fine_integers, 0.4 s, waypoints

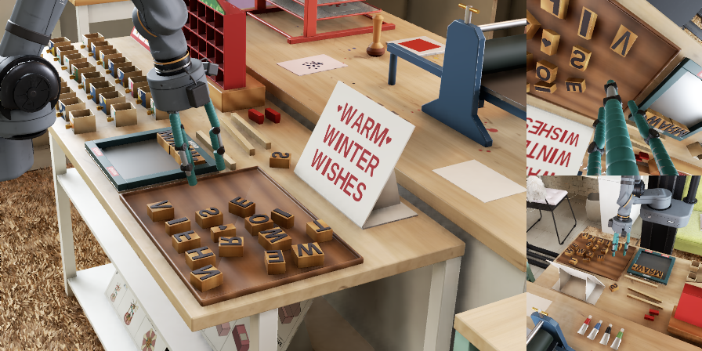R 443 -110 65, 20 -5 -98, -92 32 -21, 58. Base. Camera -115 -1456 766, 41 80 -44, 89 -45 1
44311,-10995,6501,-17382,24391,-2461,5801,0,0,0

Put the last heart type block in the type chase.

42666,-21779,6500,-6793,29953,-3134,5801,-6,3,0
